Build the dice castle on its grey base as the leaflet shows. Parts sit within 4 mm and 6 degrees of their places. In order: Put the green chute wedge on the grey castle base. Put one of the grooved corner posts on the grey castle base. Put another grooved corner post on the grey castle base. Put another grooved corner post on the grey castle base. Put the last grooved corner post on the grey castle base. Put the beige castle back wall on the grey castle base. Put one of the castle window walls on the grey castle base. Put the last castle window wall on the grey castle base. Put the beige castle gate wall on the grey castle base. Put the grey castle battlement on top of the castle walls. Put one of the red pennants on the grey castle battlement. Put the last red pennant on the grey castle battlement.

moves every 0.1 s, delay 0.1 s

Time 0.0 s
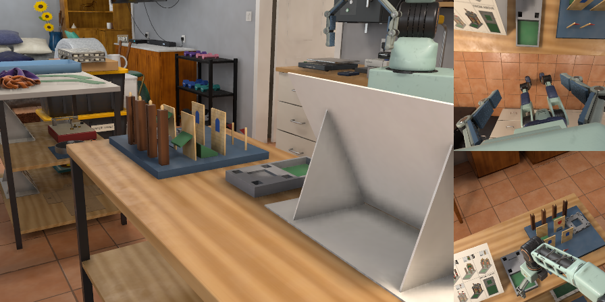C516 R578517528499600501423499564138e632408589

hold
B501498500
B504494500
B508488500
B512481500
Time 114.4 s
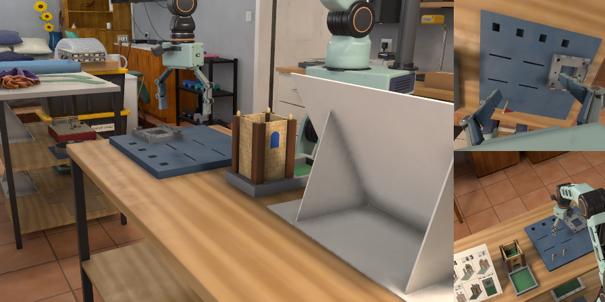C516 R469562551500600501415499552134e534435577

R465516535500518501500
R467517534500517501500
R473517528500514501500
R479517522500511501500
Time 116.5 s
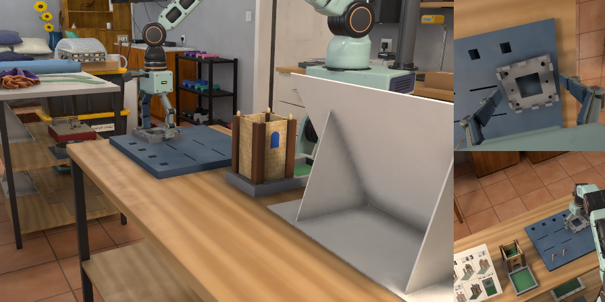C516 R448582571499600501439499579130e516454582

R500500500500500500460
R500500500500500500460
R500500500500500500490
R500500500500500500490
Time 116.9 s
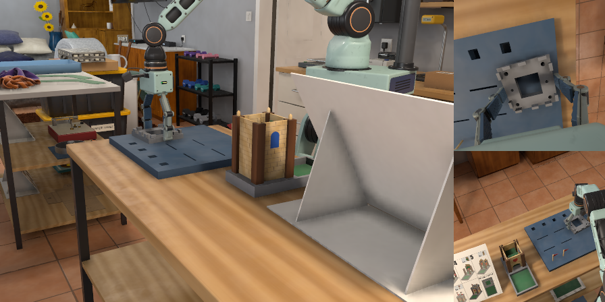C516 R448582571499600501439499579111e516454582

R500500500500500500490
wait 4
R501490500
R502479498
R508469490
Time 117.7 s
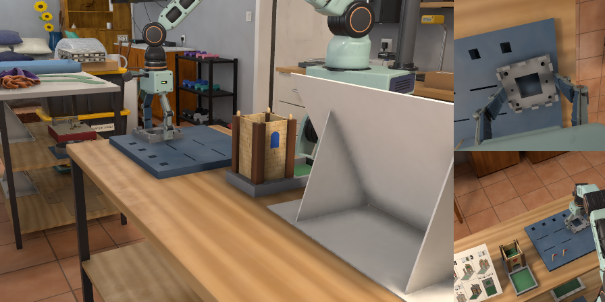C516 R448581571499600501439499579111e517453582

R516466481
R523468472501501499500
R528474467500502499500
R531480464
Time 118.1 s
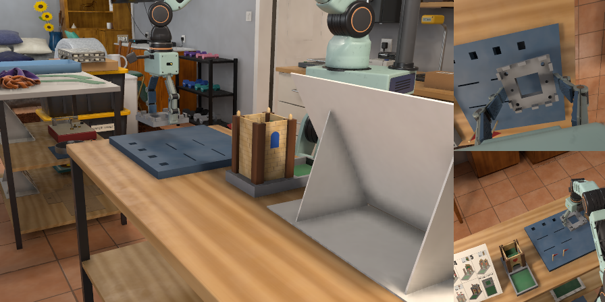C516 R454567563499600501439498579111e525443579

R532481463500501500500
R533482461
R533483461500501499500
R532484462500502499500
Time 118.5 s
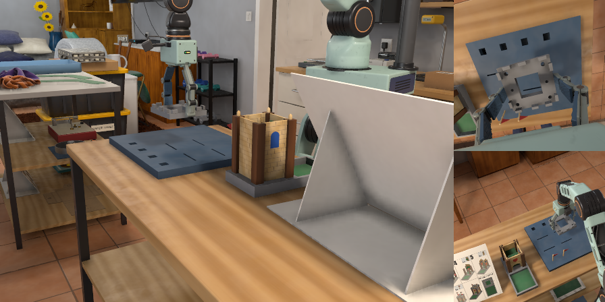C516 R466559549498600501441498581111e536434573

R531484462
R532483461500501499500
R533483460500501499500
R534483460500502500500
